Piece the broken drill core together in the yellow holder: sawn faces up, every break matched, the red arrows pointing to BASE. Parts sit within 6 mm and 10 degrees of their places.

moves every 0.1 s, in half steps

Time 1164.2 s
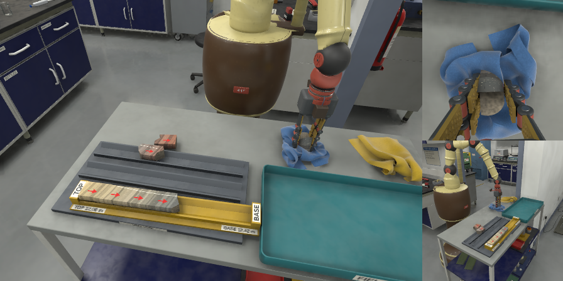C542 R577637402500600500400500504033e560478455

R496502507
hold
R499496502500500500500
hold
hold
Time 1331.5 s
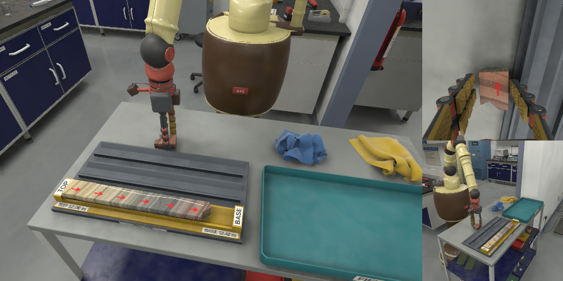C542 R470636405501600501502501400055e499477451

hold
R502498501500500500460
R503496503499500502460
R503496503499500502490
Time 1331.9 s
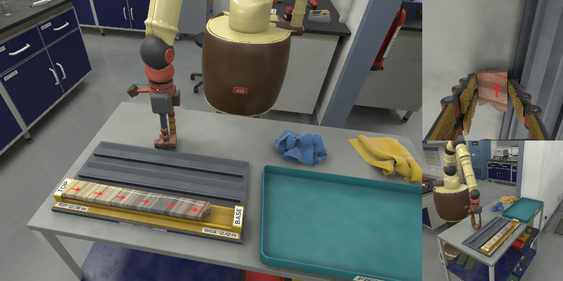C542 R470637405501600500501500400047e499477451

R502496501500500500490
R502498501500500500490
hold
hold
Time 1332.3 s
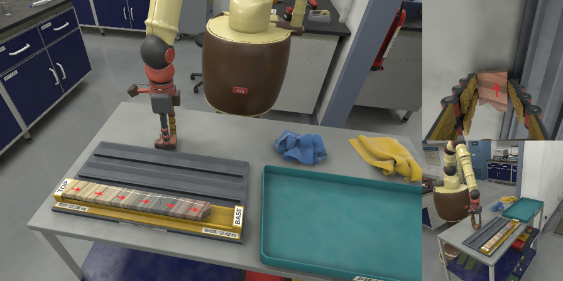C542 R470637405501600500501500400047e499478451

R500478503
R500456503
R501430498
R508418491
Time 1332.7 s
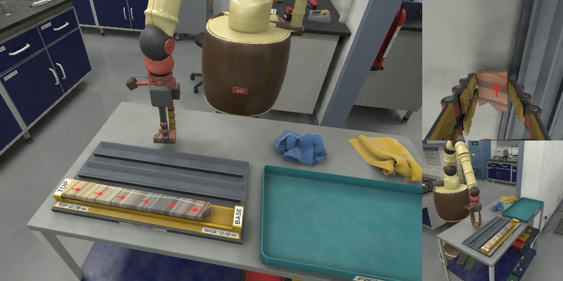C542 R470629405500600500501500400047e501472454

R522426467501502498500
R537448442501504498500
R547472420500506500500
R554490412500508500500
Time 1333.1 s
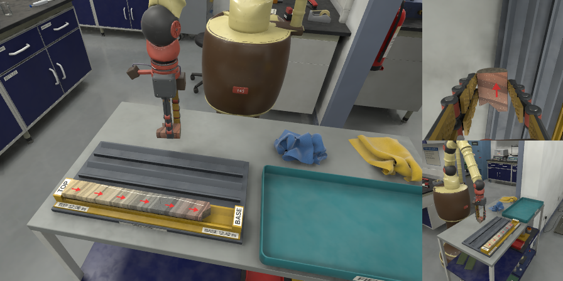C542 R476618394500600501499501400047e507468453

R556496409498508499500
R559498409498506499500
R558498408497506500500
R558500408497508500500
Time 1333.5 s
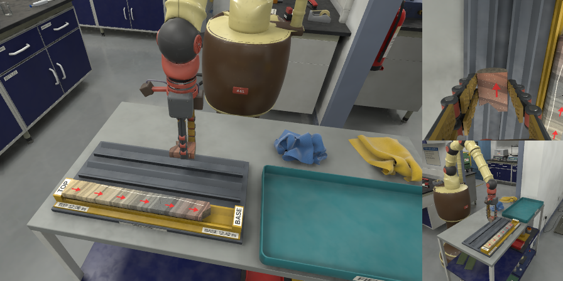C542 R488619374500600501494501400047e513474443

R558500410498508499500
R557500412498508499500
R555500411497508500500
R553500409497506500500
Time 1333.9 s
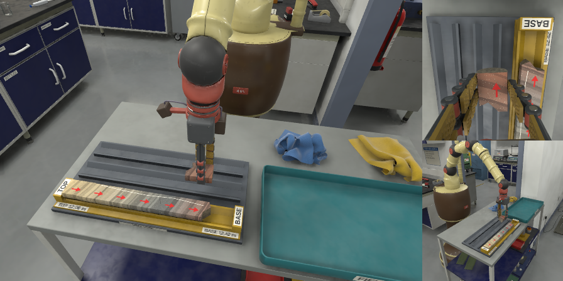C542 R500620355500600501487501401047e519482433

R551498412498506499500
R546498421498506499500
R534498440
R523498462497502500500
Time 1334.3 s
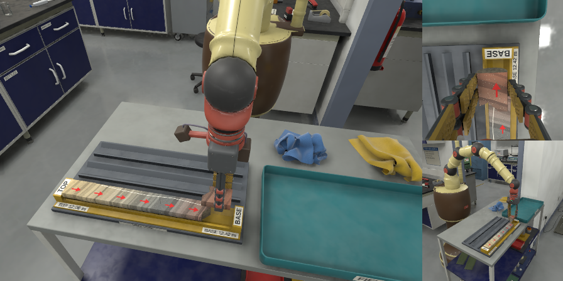C542 R510620338500600501484501401047e524492424

R511496483
hold
R497496503498500499500
hold
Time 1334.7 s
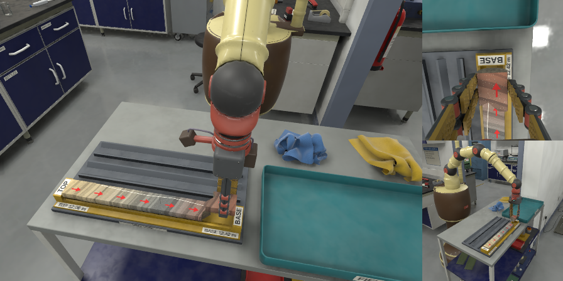C542 R511620336501600500483500401047e525493423

hold
R495500503500502500500
R491504505500504500500
R492510506
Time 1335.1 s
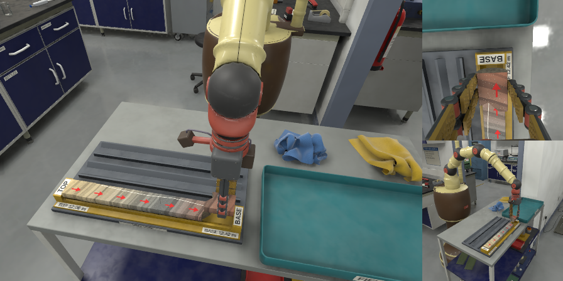C542 R510621336501600500482500402047e524493423

R496514505
R499520504
R499522502
R499526502
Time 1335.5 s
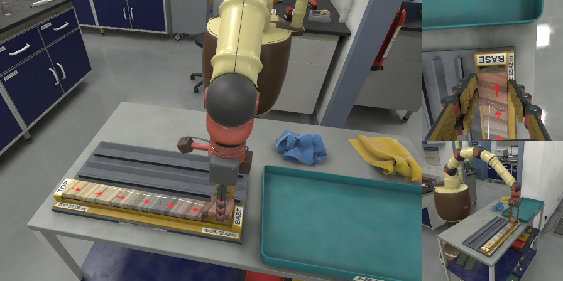C542 R510626336501600500481501402047e524496421

R497528503
R496524505
R493510505
hold
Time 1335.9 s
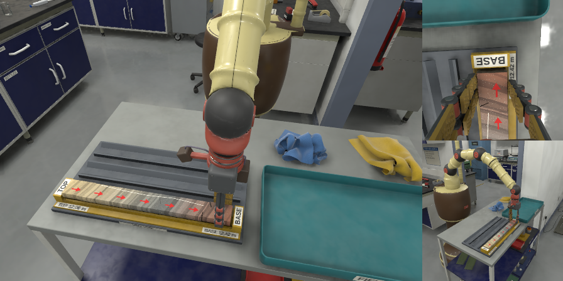C542 R509632336501600500481500402047e523500420

hold
hold
hold
R499498502500502500500
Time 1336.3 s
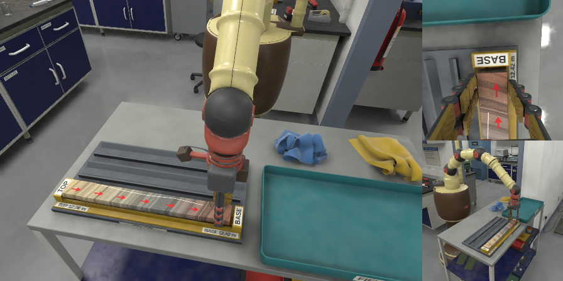C542 R509632336501600500481500402047e523499420

R499498502500502500516
hold
hold
hold
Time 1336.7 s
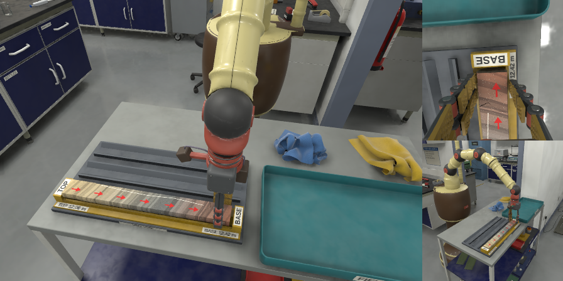C542 R509632336501600500481500402054e523500420

hold
hold
R500494503
R499480504
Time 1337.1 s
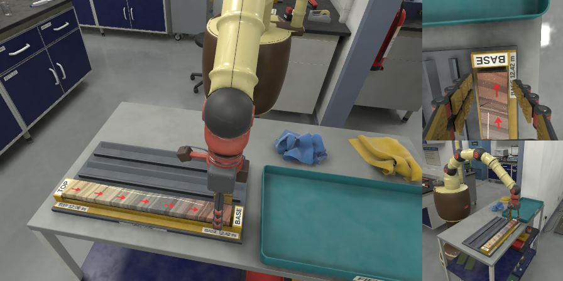C542 R509632336501600500481500402063e523500420

R497460503
R497436503
R497420503500500500540
R499414504500500500540
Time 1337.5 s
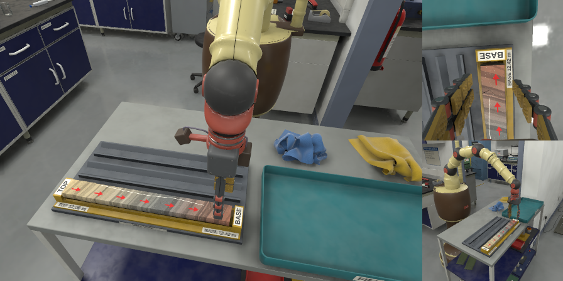C542 R509618336501600500481500402063e524492423

R500416510500500500540
R503424528500500500540
R505434551501500498540
R510454576501500498540
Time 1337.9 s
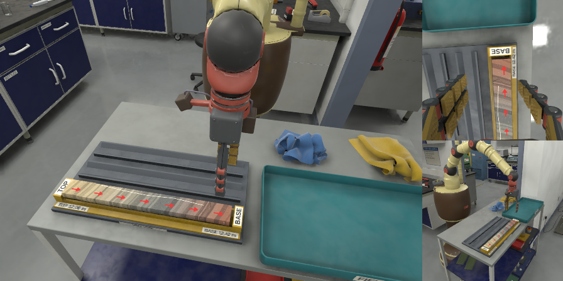C542 R510604344501600499480500402084e525480431

R513472588500500500540
R514488594502500501540
R513494585503500500535
R510498567
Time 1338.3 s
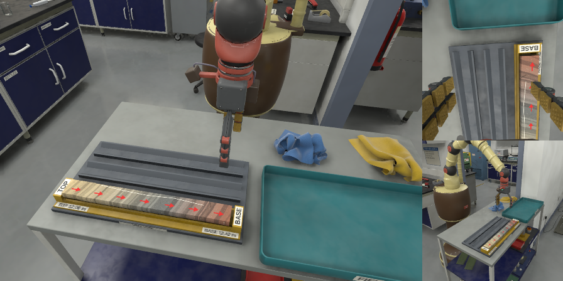C542 R513602360500600499481499402114e527468443

R506500546
R504498524
hold
hold
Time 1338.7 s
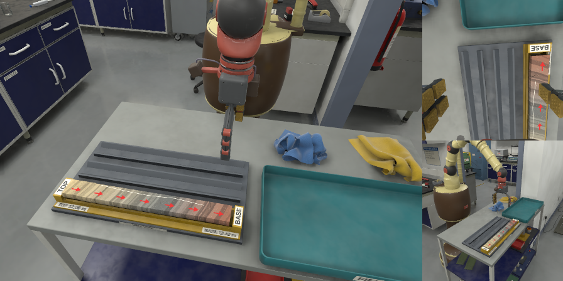C542 R514602366501600500480500402132e528465446

hold
hold
R499496504
R496496505
hold
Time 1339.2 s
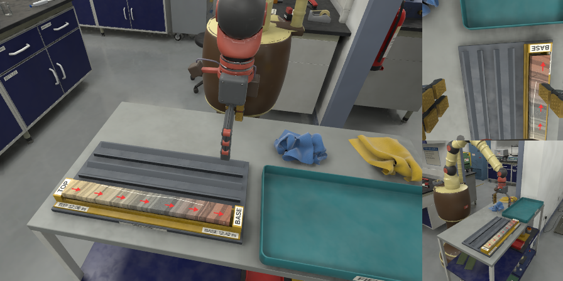C542 R514602366501600500480500402132e528465446

R496498505
hold
hold
hold
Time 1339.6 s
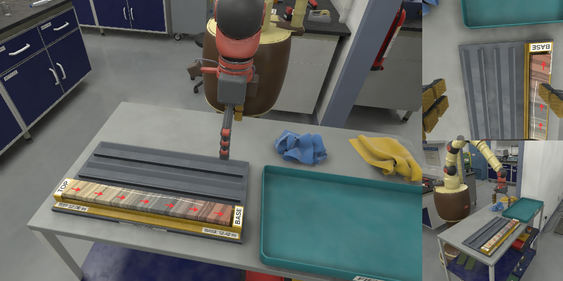C542 R514602366501600500480500402132e527465446

R482496500
R457498499
R430500494
R411502492
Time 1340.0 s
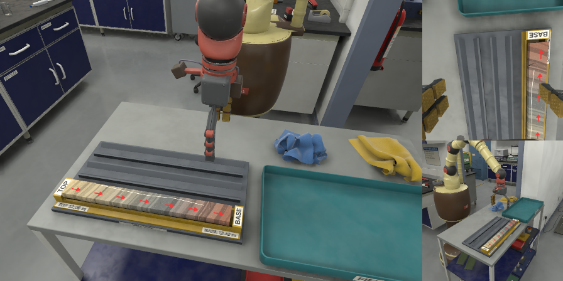C542 R503603365501600500481501402132e523467445

R398502492
R391504494
R389504497
R392506497
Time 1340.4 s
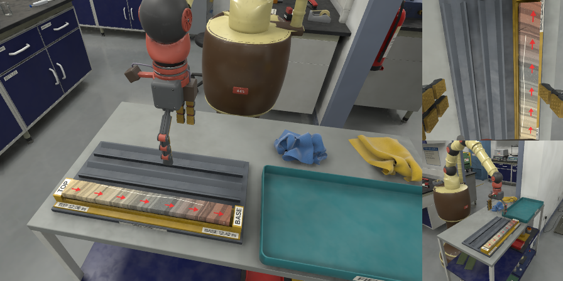C542 R481604364502600501481501402132e512472443

R393506495
R391504494
R390506493
R390506493
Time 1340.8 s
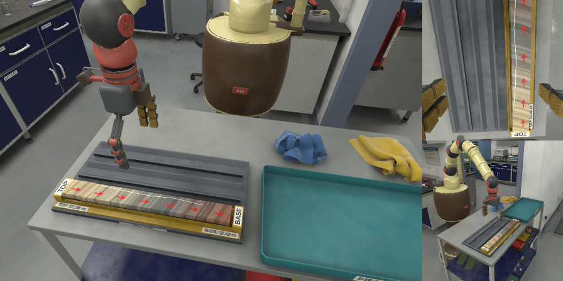C542 R458606362502600501481501402132e500479440

R389504494
R389500497
R394500496
R404500497
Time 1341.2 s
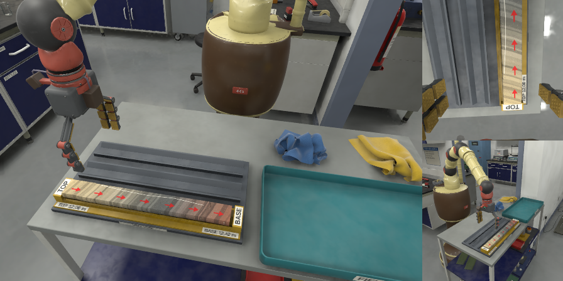C542 R434607360502600501481501402132e488489439

R430500497
R456498497
R480496499
hold
